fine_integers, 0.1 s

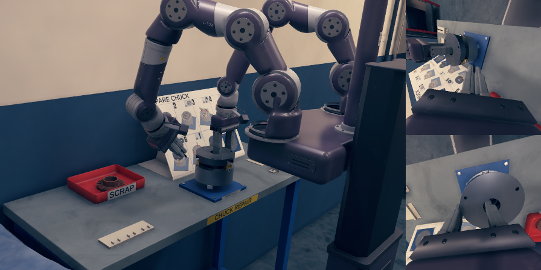R 383 -24 130, 0 -1 -100, -3 100 -1, 52. L 374 188 172, 2 -71 -71, -2 71 -71, 4. Base. Camera -486 1050 616, 64 -71 -30, -73 -68 7
38278,-2402,12971,417,-31390,227,5228,37416,18842,17239,-395,28963,-12009,429,0,0,0

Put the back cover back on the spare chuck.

38180,-2423,13090,408,-31409,-2,1209,37375,18841,17264,-396,28945,-12000,31,3,-3,0
